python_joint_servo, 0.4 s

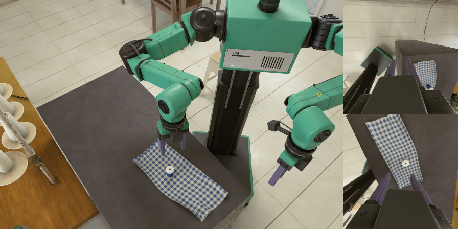R joints 60 62 -50 117 82 -107 24, 445 -258 131, 1 0 -100, 42 -91 0, 56. L joints 112 28 -110 99 104 -70 116, 509 50 135, 11 -9 -99, 75 -65 14, 29. Torso joints 856. Camera 888 -207 872, -61 -7 -79, -12 99 0
right.servo_j([1.040, 1.078, -0.874, 2.042, 1.440, -1.869, 0.421])
right.gripper.move(0.056)
left.servo_j([1.954, 0.496, -1.928, 1.736, 1.816, -1.229, 2.018])
left.gripper.move(0.029)
torso.move(0.856)

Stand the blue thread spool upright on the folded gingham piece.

right.servo_j([1.091, 1.116, -0.901, 2.075, 1.502, -1.869, 0.443])
left.servo_j([1.953, 0.494, -1.928, 1.734, 1.816, -1.229, 2.017])
